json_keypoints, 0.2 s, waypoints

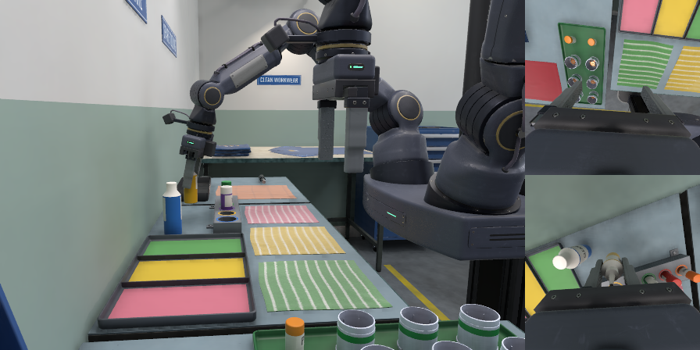R 617 -161 112, 21 -5 -98, -25 -97 0, 33. L 387 339 233, 0 0 -100, 0 -100 0, 110. Base. Camera 539 829 291, -11 -98 -16, -99 11 0
{"right": {"points": [591.7, -154.9, 229.5, 623.6, -135.2, 112.4, 610.1, -186.7, 112.1]}, "left": {"points": [386.9, 339.2, 353.1, 386.6, 274.2, 233.0, 386.6, 404.2, 233.1]}, "base": [0.0, 0.0, 0.000]}

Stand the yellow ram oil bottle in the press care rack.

{"right": {"points": [547.9, -130.6, 229.6, 583.3, -125.9, 112.4, 553.1, -165.3, 112.2]}, "left": {"points": [386.6, 338.9, 353.1, 386.5, 274.0, 233.1, 386.5, 404.0, 233.2]}, "base": [0.1, 0.1, 0.000]}
